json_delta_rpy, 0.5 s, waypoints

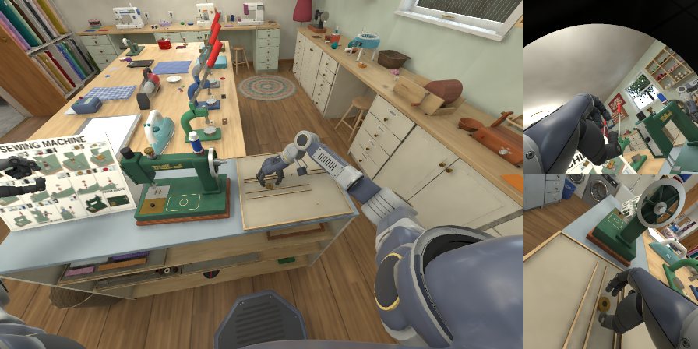R 540 -139 39, 0 2 -100, 17 98 2, 40, tips 15 19 125, 24 74 125, 6 74 125, -10 40 66, -21 39 59. L 515 485 273, 46 -79 -41, -23 34 -91, 12, tips 17 -28 106, 17 -66 108, 6 -43 74, -10 -40 66, -21 -39 59. Base. Head -11 50. Camera 110 -14 623, 63 -13 -77, -20 -98 0

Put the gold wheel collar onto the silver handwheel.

{"right": {"position": {"x": 3.1, "y": 3.2, "z": -19.8}, "rotation": {"roll": 0.1, "pitch": 0.1, "yaw": -0.1}, "thumb": {"thumb_x": 0.1, "thumb_y": 0.0, "thumb_z": 0.0}, "index": {"index_x": 0.4, "index_y": -0.7, "index_z": 0.8}, "middle": {"middle_x": 0.0, "middle_y": -0.1, "middle_z": 0.2}, "ring": {"ring_x": -0.1, "ring_y": 0.0, "ring_z": 0.1}, "little": {"little_x": 0.1, "little_y": 0.2, "little_z": -0.2}}, "left": {"position": {"x": -0.2, "y": 0.0, "z": 0.1}, "thumb": {"thumb_x": -0.4, "thumb_y": 0.1, "thumb_z": 0.0}, "index": {"index_x": 0.0, "index_y": 0.1, "index_z": -0.1}, "middle": {"middle_x": 0.0, "middle_y": -0.5, "middle_z": -0.7}, "ring": {"ring_x": 0.0, "ring_y": 0.0, "ring_z": 0.1}, "little": {"little_x": 0.2, "little_y": 0.0, "little_z": -0.6}}}
